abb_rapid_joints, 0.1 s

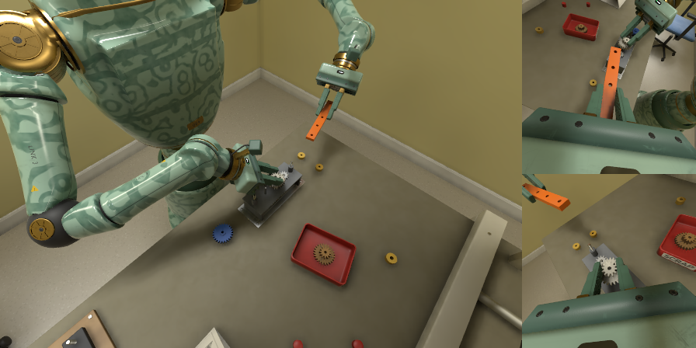R joints 51 33 -63 119 -156 63 -3, 468 12 91, 40 67 -62, 86 -51 1, 26. L joints 76 77 -79 115 -74 54 -72, 453 233 146, 19 -74 -65, -97 -24 0, 21. Torso joints 286. Base. Camera 677 -265 588, -39 42 -82, 73 68 0
T_ROB_R: MoveAbsJ [50.6,32.9,-63.0,119.0,-156.3,63.1,-2.6], vmax, fine, tool0;
T_ROB_R: g_MoveTo 25.6;
T_ROB_L: MoveAbsJ [76.1,76.8,-79.3,114.6,-73.7,53.6,-71.6], vmax, fine, tool0;
T_ROB_L: g_MoveTo 21.2;
Set_torso [285.9];
Set_base [0.0,0.0,0.0];

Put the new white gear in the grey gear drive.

T_ROB_R: MoveAbsJ [49.7,33.0,-64.3,117.7,-156.8,60.5,-2.0], vmax, fine, tool0;
T_ROB_R: g_MoveTo 15.7;
T_ROB_L: MoveAbsJ [76.1,76.8,-79.3,114.6,-73.6,53.6,-71.7], vmax, fine, tool0;
T_ROB_L: g_MoveTo 15.2;
